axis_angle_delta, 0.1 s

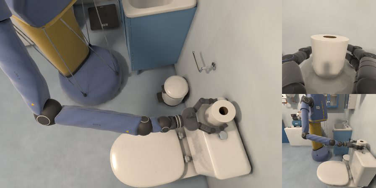R 985 -8 853, 71 70 0, 70 -71 0, 101, tips 0 -62 177, 15 61 178, -15 61 178. Camera 807 -406 1791, -18 28 -94, 83 55 1

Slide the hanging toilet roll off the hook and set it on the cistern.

position: -0.1 0.0 -0.1; gripper: 8.6; thumb: 0.0 0.3 0.0; index: 0.0 -0.3 0.0; middle: 0.0 -0.2 0.0
